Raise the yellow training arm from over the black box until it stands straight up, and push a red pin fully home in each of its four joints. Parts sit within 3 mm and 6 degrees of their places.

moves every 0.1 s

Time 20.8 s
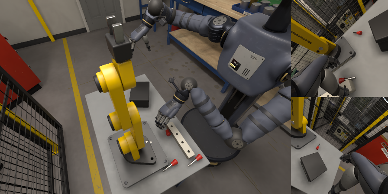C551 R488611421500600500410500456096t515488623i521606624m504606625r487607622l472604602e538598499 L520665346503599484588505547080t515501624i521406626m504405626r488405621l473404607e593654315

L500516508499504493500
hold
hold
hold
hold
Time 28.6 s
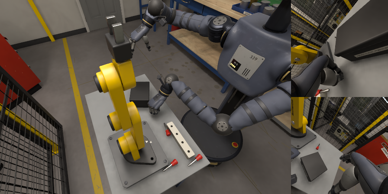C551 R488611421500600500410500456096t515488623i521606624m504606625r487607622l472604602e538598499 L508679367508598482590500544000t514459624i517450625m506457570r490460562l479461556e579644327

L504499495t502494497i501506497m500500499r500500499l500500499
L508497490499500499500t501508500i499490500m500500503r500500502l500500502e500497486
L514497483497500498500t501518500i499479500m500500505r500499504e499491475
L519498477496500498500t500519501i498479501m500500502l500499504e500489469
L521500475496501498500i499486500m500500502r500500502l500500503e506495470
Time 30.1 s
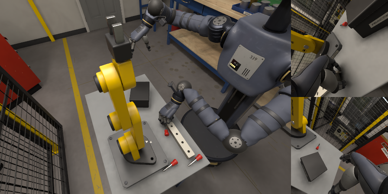C551 R488611421500600500410500456096t515488623i521606624m504606625r487607622l472604602e538598499 L524679352512596476590500544022t515479624i515427625m506457574r491460566l479461559e585643307

L504501502
L503501502
L503501501i500501501
hold
L502500500
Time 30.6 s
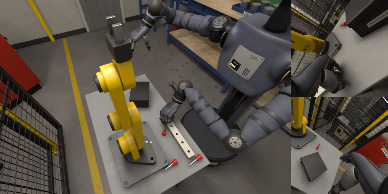C551 R488611421500600500410500456096t515488623i521606624m504606625r487607622l472604602e538598499 L525679353512596475590500544022t515479624i515426626m506457574r491460566l479461559e585644308

L501498500
L500494500i500503499
L498488499
L497485498i500501499
L498490499i500499500
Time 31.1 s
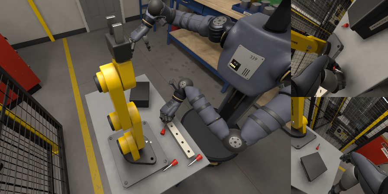C551 R488611421500600500410500456096t515488623i521606624m504606625r487607622l472604602e538598499 L525674352512596476590500544021t515479624i515429625m506457574r491460566l479461559e584642307

hold
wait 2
Rm500499500
Ri498500500m500485500r500492501l500499501
Ri496500500m500453485r500462496l502480507
Ri495500500m501445465r502437471l505448498
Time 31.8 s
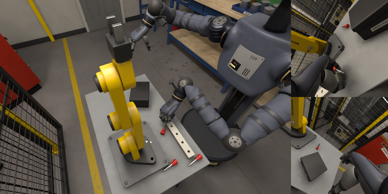C551 R488611421500600500410500456093t515488623i519606624m504587624r487594623l472600605e538598499 L525674352512596475590500544022t515479624i515428625m506457574r491460566l479461559e584642308

Rm502457453r502446450l507437471
Ri498500500m502482464r502472451l505458452
Rr501495472
Rm501499494l501500484
Rr500501497l501500498
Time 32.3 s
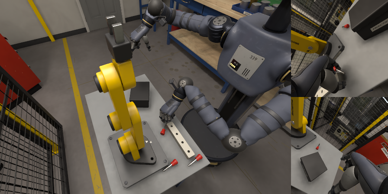C551 R488611421500600500410500456072t515488623i516605624m506544575r490540568l479539562e538598499 L525674352512596476590500544022t515479624i515428625m506457574r491460566l479461559e584642308

R498505494500504500500t500508501i500492501r500500498l500500497 L498496499501503500500t500502500i500497500
R493515483500510500500t500512501i500489501 L495490498504509500500
R488525471501516500500t500512501i500488501 L492488493508515500500
R484531462501520500500t500512500i500487500 L492488488511519500500e514492468
R482533458501523500500t500513500i500486500 L492489483512522500500e519491464
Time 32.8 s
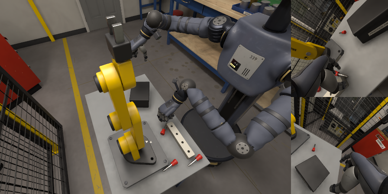C551 R483621410500600500403501477051t515501624i516591625m507544575r490540566l478539559e528604487 L522669350508598484597496524025t515481624i515425625m506457574r491460566l479461559e587639299

R482533458501524500500t500513500i500487500 L493491480512523501500e524493464
R482533459501524501500t500513500i500489500 L494495479513523501500e526494466
R482534459501524501500t500504500i500495500 L494497477513523500500
R480535459501525500500t500502500i500496500 L494499477512522500500
R479536459501525500500t500502500 L495501479511520501500
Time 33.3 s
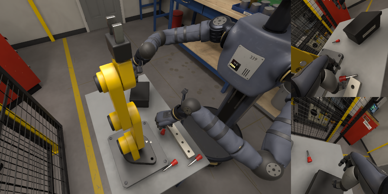C551 R472639388502600501403501523029t515515624i516576625m507544575r490540566l478539559e516614456 L518666340505600503598495480025t515481624i515425625m506457574r491460566l479461559e599635282

R480537460501525501500t500503500 L496503482510516501500
R481538461501525501500i500497500 L496503487508513501500
R483537464501524500500t501511498i501488498m500500497r500501498l501500498 L497503492505509501500
R485535468501522500500t500504500i500497500m500500499r500501500l501500500
R489531476501518501500t499499500i499504500m500500501r500500501
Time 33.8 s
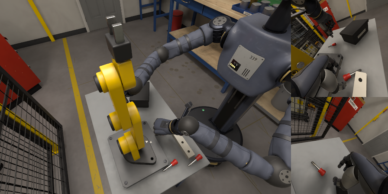C551 R462659367503600503422501563016t516524623i516567624m507544573r490541565l479539558e517619422 L516668334506599514592500460025t515481624i515425625m506457574r491460566l479461559e603635278

R493527485501515501500t499495501m500500502
R496519493500510501500
R498509498
hold
hold
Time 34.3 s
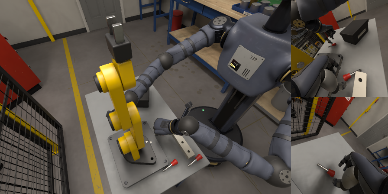C551 R460668363503600503433500574025t515519624i515575625m507544575r490540566l479539559e521620410 L516668334506599514592500460025t515481624i515425625m506457574r491460566l479461559e603635278

hold
R500507500500499500500 L501507500
R500514500500498500500 L502514501
R501518500500498500500 L502518501501500499500
R501518500499498500500e501505503 L501519500
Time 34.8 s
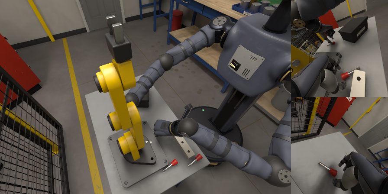C551 R460673363503600503431500572025t515519624i515575625m507544575r490540566l479539559e522622410 L517673334507599514592500460025t515481624i515425625m506457574r491460566l479461559e604637279

R501516500 L501517500
R500511500 L501512500
R500506500 L500507500
hold
hold
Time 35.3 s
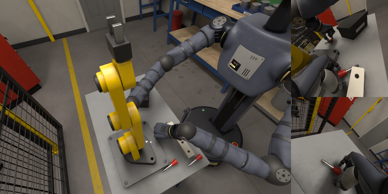C551 R460678363503600502430500572025t515519624i515575625m507544575r490540566l479539559e522623410 L517678334507599515592500460025t515481624i515425625m506457574r491460566l479461559e606639280

hold
Rt500510500i500493500 Lt500491500i499508500
Rt500513500i500489500 Lt500488500i500512500
Rt500513500i500489500 Lt500488500i500512500
Rt500505500i501489500 Lt500495500
Rt500499500i501500500 Lt501495499i501507498m500500499r500500499
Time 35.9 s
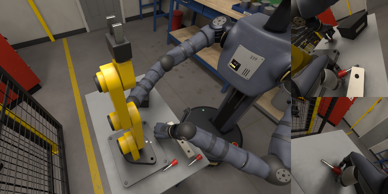C551 R460678363503600502430500572009t515530625i515564626m507544575r490540566l479539559e522623410 L517678334507599515592500460010t515471625i515435626m506457574r491460566l479461559e606639280

Rt501507498i501493498m500500499r500500499l500500499 Lt501486496i502515495m500500497r500500497l500500498
Rt502518494i502486495m500500497r500500497l500500497 Lt503478492i504522491l501500497
Rt503523491i503480492l501500497 Lt502479492i503520492m500500497r500500497
R501500500m500500497r500500497 Lt502477492i504521492m500500497r499500497l501499497
Rt502521492i503478492m500500497r500500497l501501497 Lm500500497
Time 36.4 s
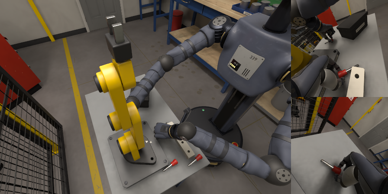C551 R460678363503600502430500572007t515532623i515564625m507544571r490540563l479539557e522623410 L517678334507599515592500460007t515469624i516438625m506456569r490460562l479460556e606639280

R500498500t502521493m500500497 L501498500t502478492m500500497r500500497l500500498
R499495501m500500497r500500497 L501495500m500500497r500500497l500500498
R500490501m500500497r500501497l500500498 L501490500
R500487500 L501487500m500500497r500499497l500499498
R500489500i504479492m500500497r500501497l500500498 L501489500
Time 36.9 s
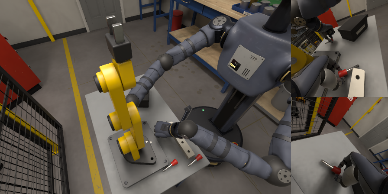C551 R460674363503600502430500572007t515532624i515564625m507544567r490541559l479540553e522622411 L517674334506599514592500460007t516469624i517437625m506456565r490460558l479460553e605638279

R501494500 L500494500
Rm500500497r500501498l500501499 Lm500499498r500499499l500499499
hold
hold
Rm500501499r499501499l500501499 L498489497496503505500r499499499l500499499
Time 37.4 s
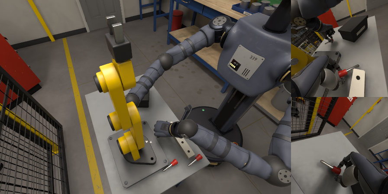C551 R460673363503600502430500572007t515532624i516564625m507544564r490542557l478541552e521622411 L517673334506599514591500460008t516469624i517437625m506455563r490458557l478459551e605637279

L494479492491507510500
L492475486487510513500
L491476482486512515500
L492478478485512517500
L494480478484512517500
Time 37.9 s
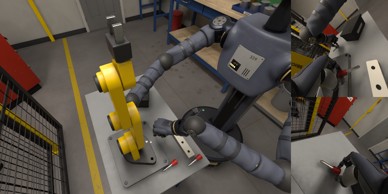C551 R460673363503600502430500572007t515532624i516564625m507545563r490542556l478542551e521622411 L511660324478597490580512441008t515469624i517437625m506455563r490458556l478458551e606631274

L495482477484512517500
L495485477485512517500
L495486478485512517500
L496486478484512516500
L496487478484512517500
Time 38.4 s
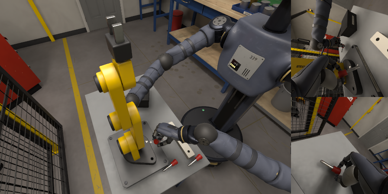C551 R460673363503600502430500572007t515532624i516564625m507545563r490542556l478542551e521622411 L507652312448581474561514422007t515469624i517437625m506455563r490458556l478458551e615627268

L496489479484513517500t504478492r500499500
L496492480484513517500
L495493481485512517500e514488491
L495495483486511516500
L496497486486511515500
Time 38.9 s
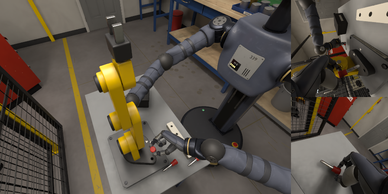C551 R460673363503600502430500572007t515532624i516564625m507545563r490542556l478542551e521622411 L503646300417548471535504407008t516469624i517437625m506455563r490457556l478458551e623621262

L498500491488510512500
L499502494491507510500
L499505496495504506500
L500507499
L500504500
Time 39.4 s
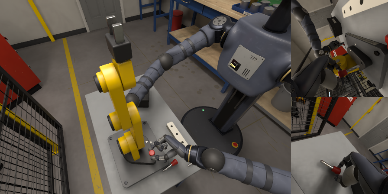C551 R460673363503600502430500572007t515532624i516564625m507545563r490542556l478542551e521622411 L502648298410534474527498404008t516469624i517437625m506455563r490457556l478458551e624616260

hold
hold
Rt504521492r500501500 L501501502500501501500e501504501
L501502502501503503500e503508502
L500502500501504504500
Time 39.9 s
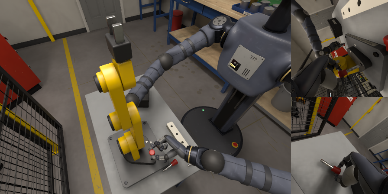C551 R460673363503600502430500572007t516532624i516564625m507545563r490543556l478542551e521622411 L502648298408532477524499403008t516469624i517437625m506455563r490457556l478458551e625618261

L500501500501505504500
L501502500502505505500e507528510
L501503500501504504500
L500504499500503502500
L500504500
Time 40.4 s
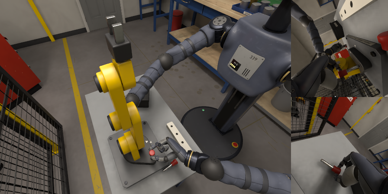C551 R460673363503600502430500572007t517532624i516564625m507545563r490543556l478542551e521622411 L502650299405527485517503401008t516469624i517437625m506455563r490457556l478458551e628629265

L500504500
L500502500
Rt502521493 L500502500
L500504500
L500505500500500499500
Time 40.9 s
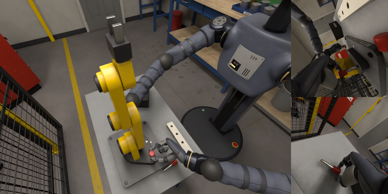C551 R460673363503600502430500572007t516532624i516564625m507545563r490543556l478542551e521622411 L502652298405527485517503401008t516469624i517437625m506455563r490457556l478458551e628631266

hold
L500500501
hold
hold
L500504500
L501509500
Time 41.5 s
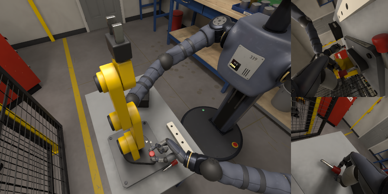C551 R460673363503600502430500572007t516532624i516564625m507545563r490543556l478542551e521622411 L502653299405528485517502401008t516469624i517437625m506455563r490457556l478458551e628632266

L501514500
L500516500t504478492
L500517500
L500515501
L500512500
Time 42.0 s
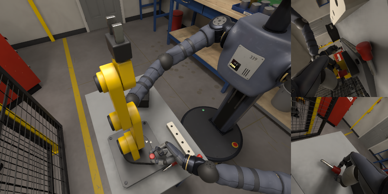C551 R460673363503600502430500572007t516532624i516564625m507545563r490543556l478542551e521622411 L502662299405528485517502401008t516469624i517437625m506455563r490457556l478458551e628638270

L500508500
L501505501
L501504501
Rt501521493i503478492
hold
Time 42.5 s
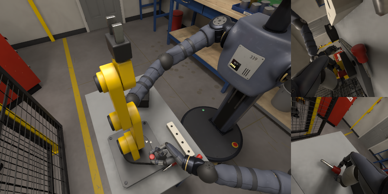C551 R460673363503600502430500572007t516532624i516564625m507545563r490543556l478542551e521622411 L502663299405527484517502401008t515469624i517437625m506455563r490457556l478458551e628640271

hold
R499500500 L500500500500500500500
hold
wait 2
L500500500
hold
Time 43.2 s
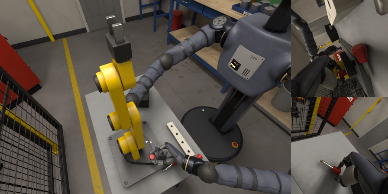C551 R460673363503600502430500572007t516532624i516563625m507545563r490543556l478542551e521622411 L502663299405527484517502401008t516469624i517437625m506455563r490457556l478458551e628640271

hold
hold
R505493494494501497500 Lt504484495i501515495
R513485487488503493500 Lt501495499i500504499
R526481483483505489500 Lt500501500i500499500
R537481480480506487500e496504518 Lt500502500i501498500
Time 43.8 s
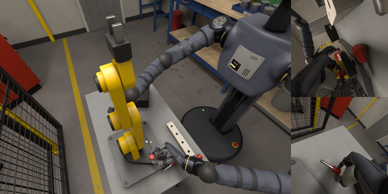C551 R468667356513597481436523573007t516532624i516563625m507545563r490543556l478542551e521622414 L502663299405527485517502401010t516470624i516435625m506455563r490457556l478458551e628640271

R543482479478507486500e497508519 Lt501503500i501497500
R546483479478507485500e503516515 L501497501499501500500t500505500i500496500m500500501
R547485479478507485500e505519515 L506488502496505498500t500510500i499490500m500501505r500500503l500501501
R547486480477507486500e502514520 L511477503492510496500i498492500m500500506r500501504l500502503
R545487480477506486500e502513520 L515472503487515494500m500500506r500502507l501502506
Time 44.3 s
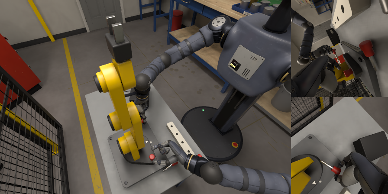C551 R494658343530575441456565561007t516532624i516563625m507545563r490543556l478542551e521629424 L505657300405530492506493400024t516480624i516426625m506456568r490458559l478459553e629634267

R543488479478506485500e508520514 L516472504484519493500m500500506l501501504
R540490476478506485500e514526507 L515474503484520493500m500501505r500500503l501502503
R537491474477506485500 L514476503484520493500r500500502l501501503
R529491474478506486500 L514478503483520492500m500500502r500500502
R520492475480506487500 L514480504483521492500
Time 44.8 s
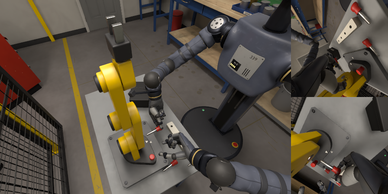C551 R513650328535536413482593531007t516532624i516563625m507545563r490543556l478542551e529642428 L514644302411543515468464413026t516482624i515425625m506457574r490459565l479461558e625619261

R508495477483505490500 L513481505484521492500r500501501l500500501
R499497480487504492500 L513481505484520493500r500501501l500500501
R494498487492502495500 L513480505483520493500
R494499493 L513481506483520492500
R496500498 L512481505485519493500e479477503
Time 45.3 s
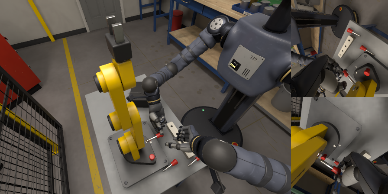C551 R512648319534517407493598516007t516532624i516563625m507545563r490543556l478542551e533647424 L522634305426561530435448446026t516482624i515425625m506456574r490460566l479461559e615608261

L510482504486517494500e482476503
L508485504489514495500e484482504
R500500500 L507488503492510496500
L504494502495506498500
L501498501498502499500
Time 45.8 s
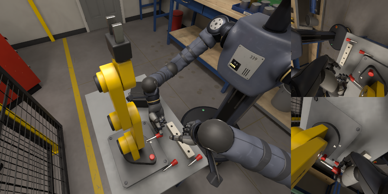C551 R511649320534517407492598516007t516532624i516563625m507545563r490543556l478542551e533647424 L526628306437570533423445468026t516482624i515425625m506456574r490460566l479461559e608599263

hold
hold
hold
R498499499500500501500
R495499499499499502500
R494499498499498502500
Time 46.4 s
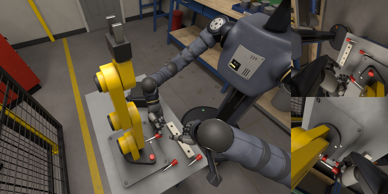C551 R510649319534517408491598515007t516532624i516563625m507545563r490543556l478542551e533646424 L526628306437570533423445468026t516482624i515425625m506456574r490460566l479461559e608599263

R495499498
R497500498
R497500498
R497500498
R497500498
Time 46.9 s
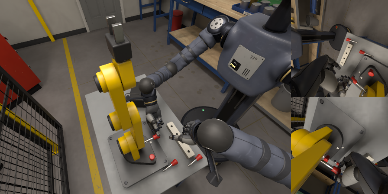C551 R508649318535517408490598515007t516532624i516563625m507545563r490543556l478542551e532645422 L526628306437570533423445468026t516482624i515425625m506456574r490460566l479461559e608599263

R496500498
R497500498
hold
hold
hold
R495500499
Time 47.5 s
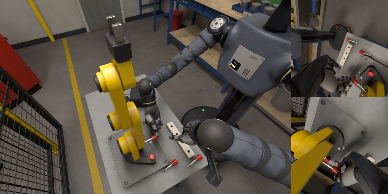C551 R507649317535517408490598515007t516532624i516563625m507545563r490543556l478542551e532645421 L526628306437570533423445468026t516482624i515425625m506456574r490460566l479461559e608599263

R491500496
R488499494
R486500493
R485500493
R487499493
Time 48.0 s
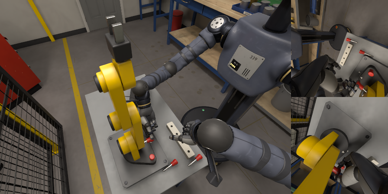C551 R500649314535517408490598515007t516532624i516563625m507545563r490543556l478542551e530640417 L526628306437570533423445468026t516482624i515425625m506456574r490460566l479461559e608599263

R490499495
R493499497
R496500498
R497499498
hold
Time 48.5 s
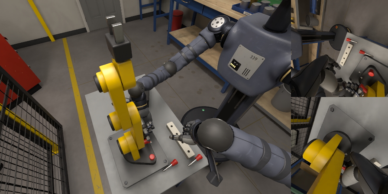C551 R497649313535517408490598515007t515532624i515564625m507545563r490543556l478542551e529638415 L526628306437570533423445468026t516482624i515425625m506456574r490460566l479461559e608599263

hold
R499500500500500500500
hold
R499500499
hold
R500500500
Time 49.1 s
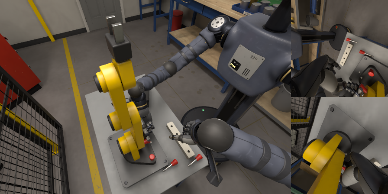C551 R497649313536518408490598515007t515532624i515564625m507545563r490543556l478542551e529638415 L526628306437570533423445468026t516482624i515425625m506456574r490460566l479461559e608599263

hold
hold
hold
R500500500
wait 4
Rt502512496i502488496 L506507499493504499500
Rt500501500i500499500 L513514499486508498500
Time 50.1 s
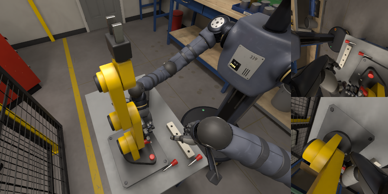C551 R497649313535518408490598515008t515531624i516564625m507545563r490543556l478542551e529638415 L528631306439573531421444475026t516482624i515425625m506456574r490460566l479461559e608599263

Rt500499500i500501500 L518518499481512497500
Rt500497500i500502500 L521521499477514496500
Rt500497500i500503500 L522522500475515496500
R501499502t500492500i500507500m500499502r500499502l500499501 L522521500475515496500e495494502
R505497512t500490500i500510500m500499505r500497503l500499504 L522520501476514496500e494485502
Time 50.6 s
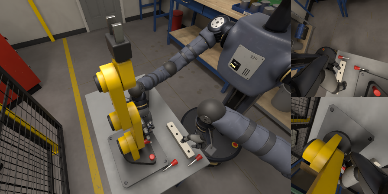C551 R497648314535518408490598515017t515525625i515570625m507545564r490542557l478541551e529638415 L540642304449585511418448522026t516482624i515425625m506456574r490460566l479461559e607597263

R509494524499501501500i500506500m499500506r500498506l500499503 L522521502476514496500e491480503
R506487538m499500506r500500504l501499505 L523522502475515496500
R501479547m500500506r500500503 L523523502475515496500e482472511
R495476549m500499505r500500502l500500503 L522524502475514496500e474463518
R490475548500499499500r500500502l500500502 L521523501475514496500e470477521
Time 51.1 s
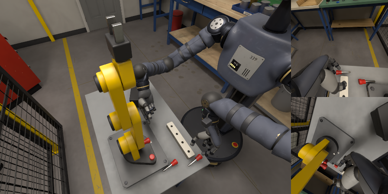C551 R499639336534517407489598514025t515519624i515575625m506544573r490541563l478540557e528643432 L552655304453586482428473564026t516482624i515425625m506456574r490460566l479461559e598583268

R487476544r500500502 L519525501477513496500e470498520
R488478538r500500502l501500501 L517526501480512496500e469505523
R492483531500499500500r500500502l501500501 L512525501484510497500e470506526
R495487524 L507520501488507498500e476507522
R497493513r500499501l500499501 L503512500493504499500
